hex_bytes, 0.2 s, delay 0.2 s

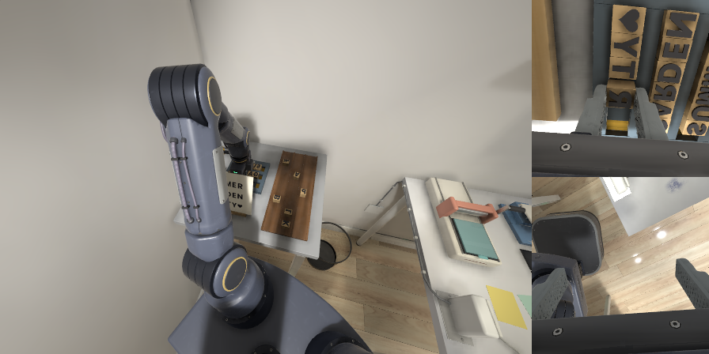R 530 249 -60, 0 100 0, 81 0 -59, 110. L -94 637 489, 0 100 0, 24 0 97, 27. Base. Head 36 52. Camera 1483, 0 79 62, 100 0 0

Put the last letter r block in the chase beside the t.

8008008008008008000008057FE815800800800CC5800800800800800
